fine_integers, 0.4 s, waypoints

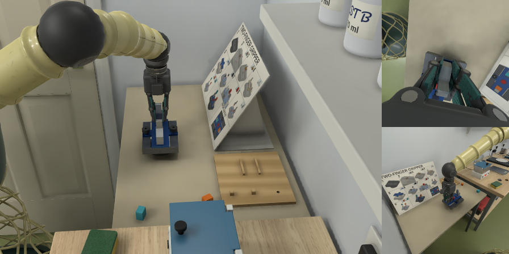R 674 53 44, 0 0 -100, 99 -11 0, 21. Camera 578 -1078 774, 14 81 -57, 98 -18 0
67362,5302,4378,23435,20897,-51,2054

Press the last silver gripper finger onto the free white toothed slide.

67313,5347,3430,23438,20905,-27,0
